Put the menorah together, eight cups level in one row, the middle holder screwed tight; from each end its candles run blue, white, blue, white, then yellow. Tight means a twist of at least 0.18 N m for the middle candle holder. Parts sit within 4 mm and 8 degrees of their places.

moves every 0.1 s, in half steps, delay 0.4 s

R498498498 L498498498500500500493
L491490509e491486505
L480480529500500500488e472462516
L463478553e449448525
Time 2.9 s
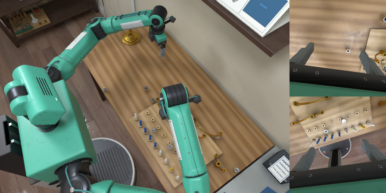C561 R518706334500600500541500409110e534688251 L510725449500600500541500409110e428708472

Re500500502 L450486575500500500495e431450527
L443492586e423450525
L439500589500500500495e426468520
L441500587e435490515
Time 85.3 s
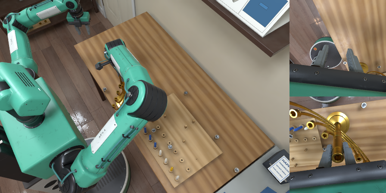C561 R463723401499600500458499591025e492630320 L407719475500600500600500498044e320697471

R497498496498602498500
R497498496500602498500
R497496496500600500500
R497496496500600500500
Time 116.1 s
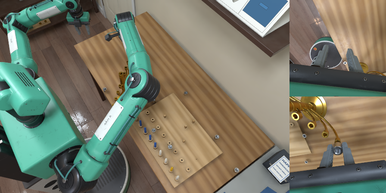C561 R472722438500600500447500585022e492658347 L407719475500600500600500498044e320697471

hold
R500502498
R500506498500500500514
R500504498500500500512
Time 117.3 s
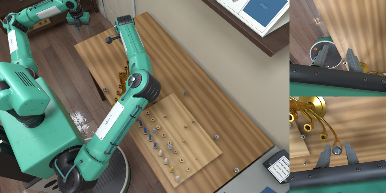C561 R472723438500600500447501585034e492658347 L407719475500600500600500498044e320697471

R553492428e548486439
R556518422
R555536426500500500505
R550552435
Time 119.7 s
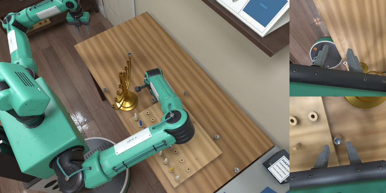C561 R504772398500600500447500585040e522675316 L407719475500600500600500498044e320697471

R499530496
R502520498
R499510496
R499502496
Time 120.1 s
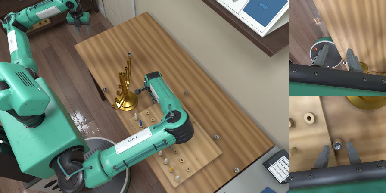C561 R503781398500600500447500585040e522680318 L407719475500600500600500498044e320697471

hold
R500498498500500502473
hold
R500498498500500500500
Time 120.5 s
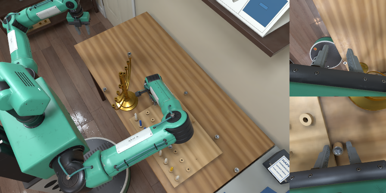C561 R504783397500600500447500585040e522682318 L407719475500600500600500498044e320697471

hold
hold
hold
R500474498
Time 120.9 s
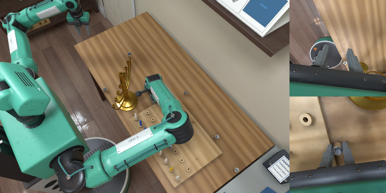C561 R504783398500600500447500585022e523682318 L407719475500600500600500498044e320697471

R496446499500498500500
R487424506500494500500
R478410513500492500500e484452504
R470406520500492500500
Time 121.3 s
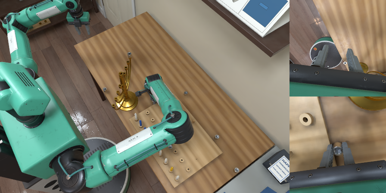C561 R504780398500600500446500584022e523681318 L407719475500600500600500498044e320697471

R469406522500492500500
R469406524500492500500
R469406526500492500500
R468406529500492500500
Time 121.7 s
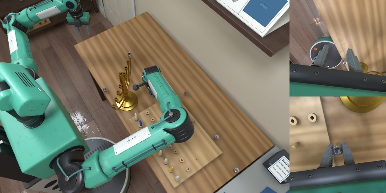C561 R499763401500600501442500582022e520670317 L407719475500600500600500498044e320698471

R466408531500492502500
R460412534500492502500
R457414538500490500500
R451422543500490500500
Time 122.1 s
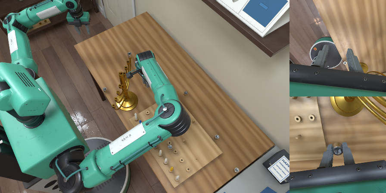C561 R492740408500600500437500577022e515661320 L407719475500600500600500498044e320697471

R446430546500492500500e452474549
R440442550500492500500
R440454550502492500500
R454482536502492500500
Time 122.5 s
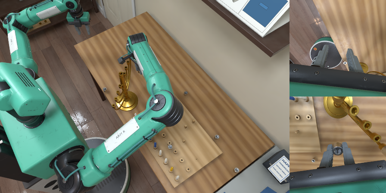C561 R483724416500600500432500573022e508655327 L407719475500600500600500498044e320697471

R472506520502494500500
R489508508
R498502500
hold
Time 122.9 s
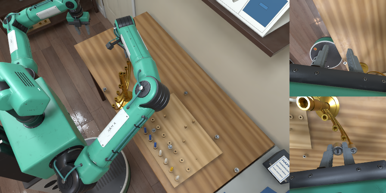C561 R471715427500600500428500569022e498652337 L406719475500600500600500498044e320697471

hold
R497516496
R499532494498500500500
R501534494
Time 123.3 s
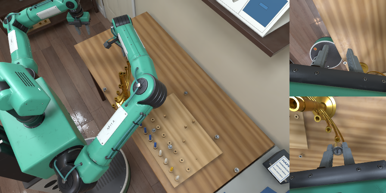C561 R470716428500600501427499568022e497653339 L407719475500600500600500498044e320697471

R499524496
R497514496
hold
R499498496
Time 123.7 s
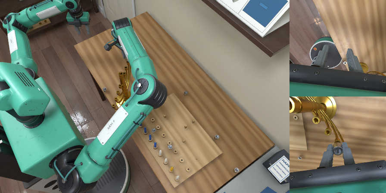C561 R470722428499600500427500568022e498655339 L407719475500600500600500498044e320697471

hold
hold
R499502496
R499506496500500500515
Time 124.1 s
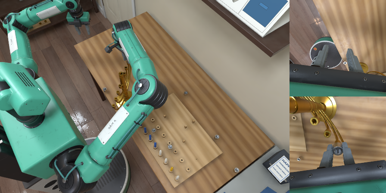C561 R470724428500600500427500568022e498656340 L407719475500600500600500498044e320697471

R499504496500500500512
hold
hold
R500494498
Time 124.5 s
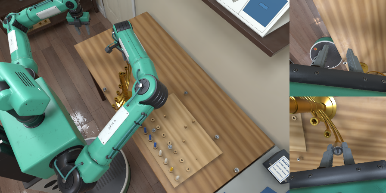C561 R470725428499600500427500568031e498656340 L407719475500600500600500498044e320697471

R500474498
R499452496500498500500
R501450494500488500500
R503462494500480500500
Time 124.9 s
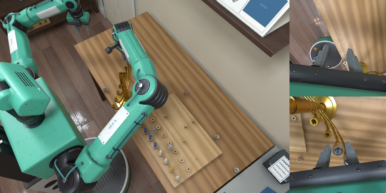C561 R470725428499600500427500568034e498656340 L407719475500600500600500498044e320697471

R509472491500472500500
R514478486500466500500
R515486480502462500500
R519492475502462500504
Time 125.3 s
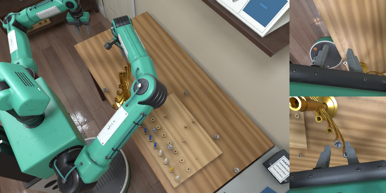C561 R470716428499600500422500562034e498653338 L407719475500600500600500498044e320697471

R523500473500464500500
R524506471500464500500
R526512470500462500500
R530514470500462500500e523512479
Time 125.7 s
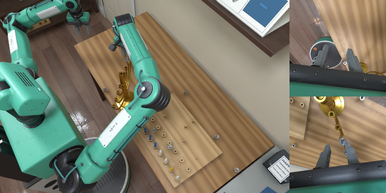C561 R474713424500600500406500535038e501654335 L407719475500600500600500498044e320697471

R530518468500464500500
R528522466500464500503
R531524464500464500500
R533526461500464500497
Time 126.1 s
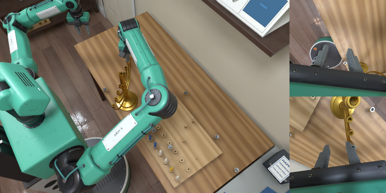C561 R481716418500600500400500507038e507657329 L407719475500600500600500498044e320697471

R531528462500464500500
R529528460500462500500
R529526462500462500500
R527526462500464500500
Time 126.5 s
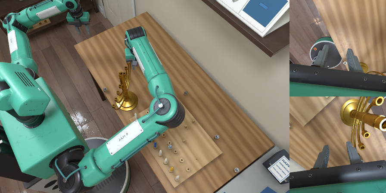C561 R487721411500600500402500483038e514661322 L407719475500600500600500498044e320697471

R525528460500464498500
R523528461500464500504
R519530459500464500500
R516530457500462500500
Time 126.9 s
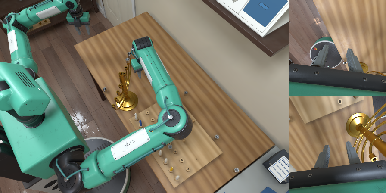C561 R493727403500600500411500455038e520666314 L407719475500600500600500498044e320697471

R516530455500462500500
R516528455500464500500e514516466
R514528456500464500500
R512528454500464500500
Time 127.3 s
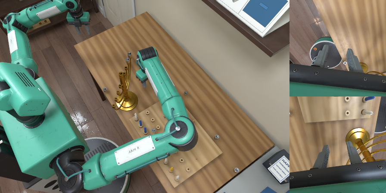C561 R498735394500600500430500429042e525672306 L407719475500600500600500498044e320697471

R510528452500464500503
R508526453500464500500
R506526453500464500500
R506526451498464500500
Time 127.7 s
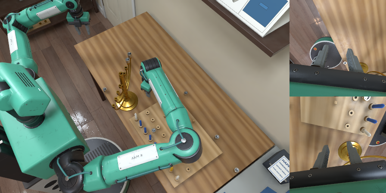C561 R501742384500600500452500412042e528676296 L407719475500600500600500498044e320697471

R503526449498462500503
R501528449500462500494
R499530450500464500500
R499530450500464500500e503516461
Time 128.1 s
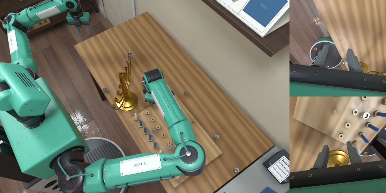C561 R503747375500600500475500403045e530680287 L407719475500600500600500498044e320697471

R500530452500464500500e502510457
R500532452500464500500
R500532454500464500500
R502532455500464500500
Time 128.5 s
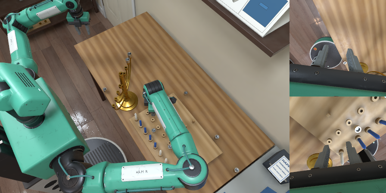C561 R503754365500600500503500400039e532684277 L407719475500600500600500498044e320697471

R501534460500464500500
R499534464500464500500
R499530474500470500500
R498524486500478500500
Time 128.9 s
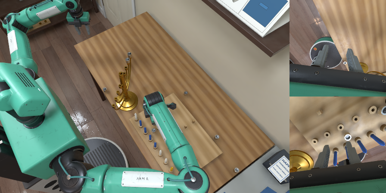C561 R503762354500600500534500406039e532688268 L407719475500600500600500498044e320697471

R499512494500488500500
R499502496
hold
hold
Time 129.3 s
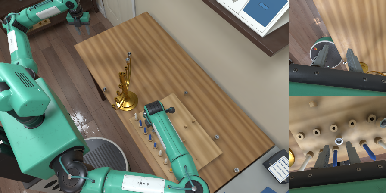C561 R503768350500600500552500414039e531692263 L407719475500600500600500498044e320697471

R498518498
R497538496
R499542494500502500500
R499536496e501512510
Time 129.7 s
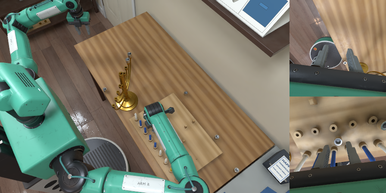C561 R503769349500600500553500415039e531692263 L407719475500600500600500498044e320697471

R497528496
R498520498
hold
R500502498
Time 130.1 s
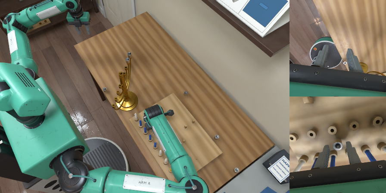C561 R503778349500600500553500415039e532696265 L407719475500600500600500498044e320697471

R500498498500500500474
hold
hold
hold
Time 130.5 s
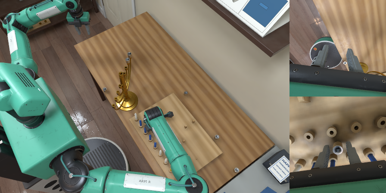C561 R503780349500600500553500415039e532697265 L407719475500600500600500498044e320697471

hold
hold
R499478496
R500456498
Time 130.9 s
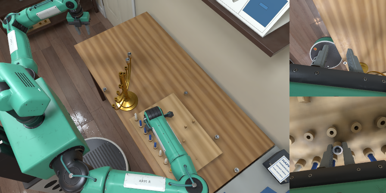C561 R503780349500600500553500415022e532697265 L407719475500600500600500498044e320697471

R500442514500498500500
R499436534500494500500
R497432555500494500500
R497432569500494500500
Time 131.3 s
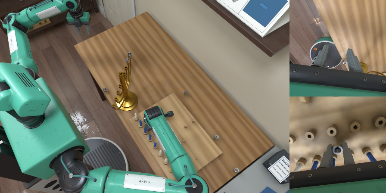C561 R503775349500600500552500415022e532695264 L407719475500600500600500498044e320697471

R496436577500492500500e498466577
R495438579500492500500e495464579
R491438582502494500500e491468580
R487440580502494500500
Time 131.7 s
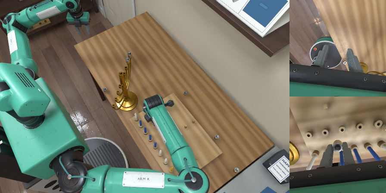C561 R502761360500600500556500417023e532689274 L407719475500600500600500498044e320697471

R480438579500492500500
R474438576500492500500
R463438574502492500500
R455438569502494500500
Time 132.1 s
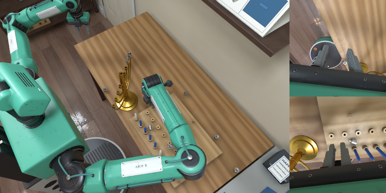C561 R500746381500600500561500421013e530681291 L407719475500600500600500498044e320697471

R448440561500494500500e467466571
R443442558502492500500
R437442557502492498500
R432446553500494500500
